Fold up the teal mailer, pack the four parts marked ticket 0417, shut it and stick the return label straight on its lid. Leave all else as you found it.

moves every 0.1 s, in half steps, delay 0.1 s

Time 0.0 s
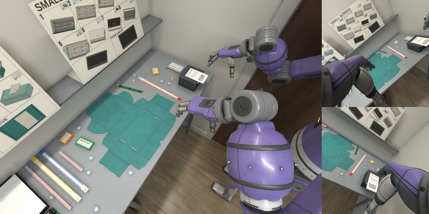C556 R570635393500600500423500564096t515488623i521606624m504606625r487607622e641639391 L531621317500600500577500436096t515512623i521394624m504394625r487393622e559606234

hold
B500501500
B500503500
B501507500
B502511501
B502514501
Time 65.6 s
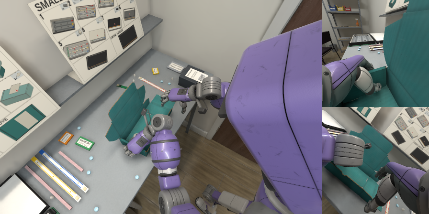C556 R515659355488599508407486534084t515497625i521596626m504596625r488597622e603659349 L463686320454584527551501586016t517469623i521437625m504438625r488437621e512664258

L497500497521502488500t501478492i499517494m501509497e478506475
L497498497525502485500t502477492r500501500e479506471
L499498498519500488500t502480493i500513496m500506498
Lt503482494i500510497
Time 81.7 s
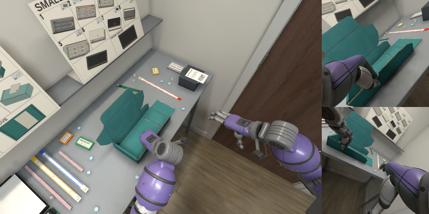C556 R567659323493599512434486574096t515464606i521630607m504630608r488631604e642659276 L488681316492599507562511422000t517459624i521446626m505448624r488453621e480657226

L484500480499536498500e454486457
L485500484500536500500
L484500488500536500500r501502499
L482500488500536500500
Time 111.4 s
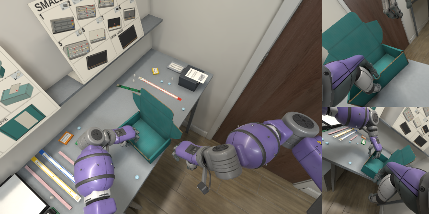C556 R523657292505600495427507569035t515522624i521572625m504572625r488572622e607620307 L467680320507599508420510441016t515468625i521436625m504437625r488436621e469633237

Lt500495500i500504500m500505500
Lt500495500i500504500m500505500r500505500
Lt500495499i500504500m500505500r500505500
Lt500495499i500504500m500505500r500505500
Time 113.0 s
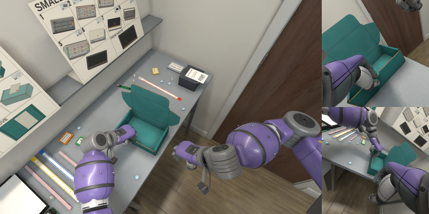C556 R523657292505600495427507569035t515522624i521572625m504572625r488572622e607619307 L467681322504600509439510421000t516458623i519445625m504448625r488451621e465636230

L503500512500464500500
L505500511500462500500
L509502510500462500500
L512500511502462499500
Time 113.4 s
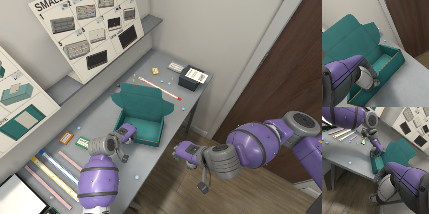C556 R523657292505600495427507569035t515522624i521572625m504572625r488572622e607619307 L468681324502600509463509408000t516458623i519445625m504448625r488451621e464638225

L512500513502462499500
L514500513500464500500
L515500515500464500500
L514500519500462500500
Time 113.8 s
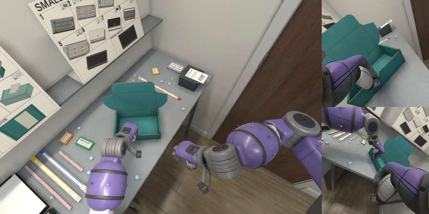C556 R523657292505600495427507569035t515522624i521572625m504572625r488572622e607619307 L471680327499599510489510401000t516458623i519445625m504448625r488451621e465641225

L514500519500462500500t502474487i501517493r500502499
L514500521500462500500e517506522
L512500521500462500500
L511500524500462500500
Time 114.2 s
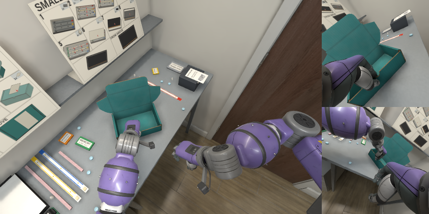C556 R523657292505600495427507569035t515522624i521572625m504572625r488572622e607619307 L474681331497599510517510402000t516458623i519445625m504448625r488451621e469642229

L512500526500462500500
L512498528501462502500
L512498528501464502500
L510500528500464500500
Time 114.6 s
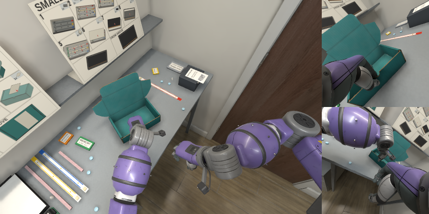C556 R523657292505600495427507569035t515522624i521572625m504572625r488572622e607619307 L476680337494599509543510410000t516458623i519445625m504448625r488451621e476644237

L511502530500462500500
L509500533500462500500t501474487
L509500533498464501500
L508500535499464502500
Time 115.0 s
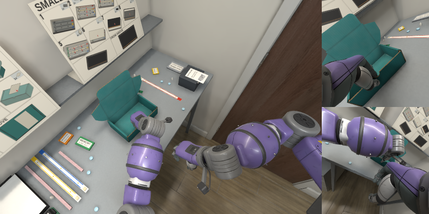C556 R523657292505600495427507569035t515522624i521572625m504572625r488572622e607619307 L478681344493600506566509425000t516458623i519445625m504448625r488451621e486642247

L508500527501470502500
L504500513
hold
hold
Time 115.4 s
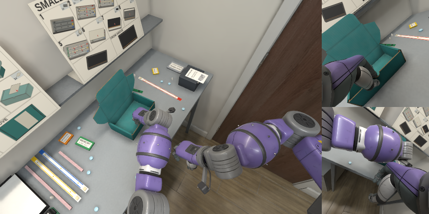C556 R523657292505600495427507569035t515522624i521572625m504572625r488572622e607619307 L479681347491599505575510435000t516458623i519445625m504448625r488451621e492639253

hold
Lt500487495i500509497m500504498r500502499
Lt501500500i500501500m500501500r500500501
Lt500501500i500499500m500499500r500499500
Lt500501500i500498500m500498500r500498500
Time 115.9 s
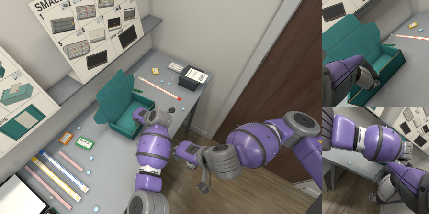C556 R523657292505600495427507569035t515522624i521572625m504572625r488572622e607619307 L479681347491599505575510435000t516460624i519444625m504447625r488451622e492639253

Lt500501500i500498500m500497500r500497499
Lt500502500i500497500m500497500r500496500
Lt499510500i500492500m500490500r500486501
Lt499514500i501488500m500488500r500482501
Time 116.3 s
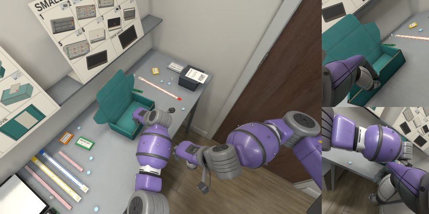C556 R523657292505600495427507569035t515522624i521572625m504572625r488572622e607619307 L479681347491599505575510435007t516463624i519440625m504443625r488445621e492639253

Li501491500m500488500r500486500
Lr500492500
Li501499500
Lr500499500
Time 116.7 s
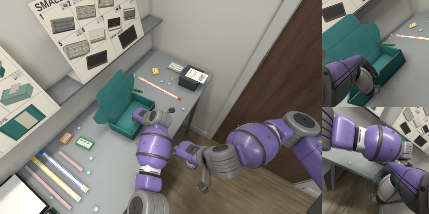C556 R523657292505600495427507569035t515522624i521572625m504572625r488572622e607619307 L479681347491599505575510435029t515475624i520431625m504431625r488430622e492639253

R503500503505500505500 L502490499
R511498509515502515500 L501472498
R516496514521502521500 L501458498
R519496515524502524500 L503456497
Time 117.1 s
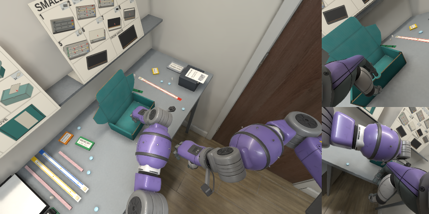C556 R524657294496600504428494569035t515522624i521572625m504572625r488572622e612621307 L479675347491599506575510434029t515475624i521431625m504431625r488430622e491638253

R519498515524502524500 L502458493498506501500t500501500e480486497
R519500515524504524500 L502460487496520501500
R516498514524504524500 L504464478496534501500t500507500i500494500m500494500r500494500
R516500514524502524500 L504470470496542501500t500512500i500488500m500488500r500489500
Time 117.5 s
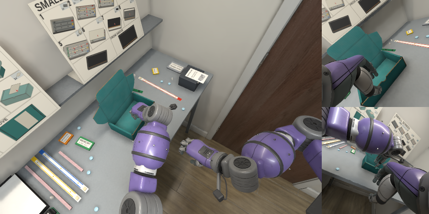C556 R527656298478595522433469567035t515522624i521572625m504572625r488572622e622625305 L480667344491599505565510425032t515477624i521430625m504430625r488429622e485636250

R517500516524502524500e546520487 L504476463496544501500t500516500i500484500m500484500r500487500
R519500515524502524500e543518483 L505480461496544501500t500518500i500482500m500482500r500485500
R513500511518502520500 L505482461494546502500t500519500i500483500m500482500r500483500
R505500505 L505482461494546500500i500487500r500485500
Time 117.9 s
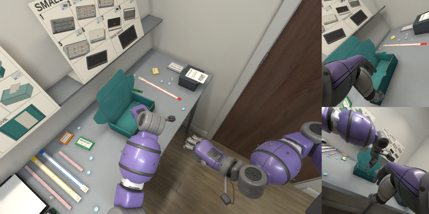C556 R530656301464585537441448562035t515522624i521572625m504572625r488572622e631630302 L481662336491599505537508408073t515497624i521409626m504409625r488411622e475638241

R501500502502500501500 L505482461496546499500
L505484461496546499500
L505482461494546502500
L505482461494546502500
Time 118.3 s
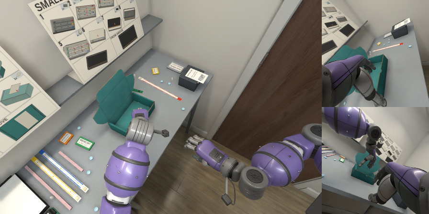C556 R530656301463585538441447561035t515522624i521572625m504572625r488572622e631630302 L482658328491600505505505400088t515505624i521402626m504402625r488402622e468637234

L505482459496546501500
L503482460496544499500
L503484468496536499500e480482481
hold
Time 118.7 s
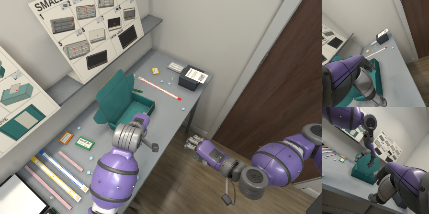C556 R530655301463585538441447561035t515522624i521572625m504572625r488572622e631630302 L483655320492600505473502404088t515505624i521402626m504402625r488402622e463634228

hold
hold
hold
L500500500500500500500
Re504532486
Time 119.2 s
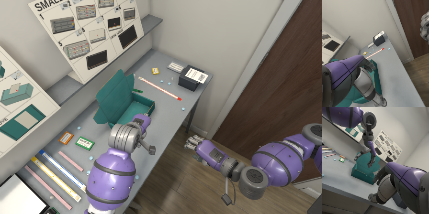C556 R530656301463585538441447561035t515522624i521572625m504572625r488572622e631630302 L483655319492600504472502404088t515505624i521402626m504402625r488402622e463634228

Re508564471
Re507576460
Re505576453
Re500572450
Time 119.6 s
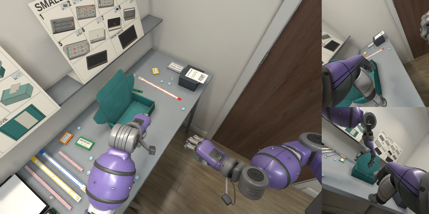C556 R530656301463585538441447561035t515522624i521572625m504572625r488572622e632644295 L483654319492600504472502404088t515505624i521402626m504402625r488402622e463634228

Re496574443
Re491574438
Re485572434
R500500500e480568429
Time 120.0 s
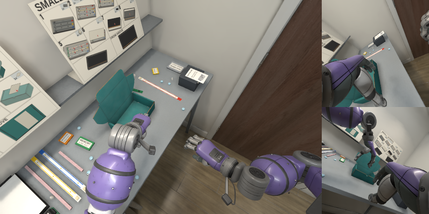C556 R530656301463585538441447561035t515522624i521572625m504572625r488572622e630659282 L483655319492600504472502404088t515505624i521402626m504402625r488402622e463634228

Re474564424
Re468560418
Re461556413
Re456548413
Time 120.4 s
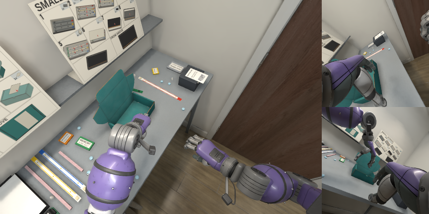C556 R530655301463585538441447561035t515522624i521572625m504572625r488572622e624672265 L483655319492600504472502404088t515505624i521402626m504402625r488402622e463634228

Re449542410
Re459528431
R500500500
hold
